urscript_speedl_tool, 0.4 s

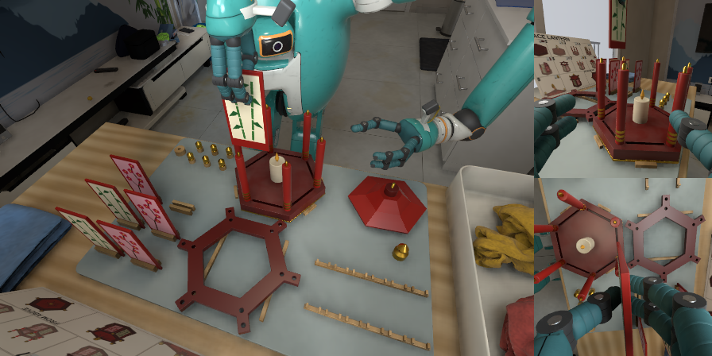R -54 226 390, -2 100 -4, -34 -4 -94, 0, tips 0 -8 145, 12 8 146, -12 8 146. L 194 405 456, -98 0 -19, -19 0 98, 89, tips 0 54 145, 12 -53 146, -12 -53 147. Base. Camera 1340, -5 74 67, 100 7 0

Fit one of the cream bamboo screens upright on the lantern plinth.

speedl(in_tool([0.041, -0.013, 0.021, 0.00, 0.00, 0.00]), a=5) # right
rq_move(254) # right
set_thumb([0.000, 0.000, 0.000]) # right
set_index([0.000, 0.000, 0.000]) # right
set_middle([0.000, 0.000, 0.000]) # right
speedl(in_tool([0.000, 0.000, 0.000, 0.00, 0.00, 0.00]), a=5) # left
rq_move(74) # left
set_thumb([0.000, 0.000, 0.000]) # left
set_index([0.000, 0.000, 0.000]) # left
set_middle([0.000, 0.000, 0.000]) # left
set_base([0.000, 0.000, 0.000])
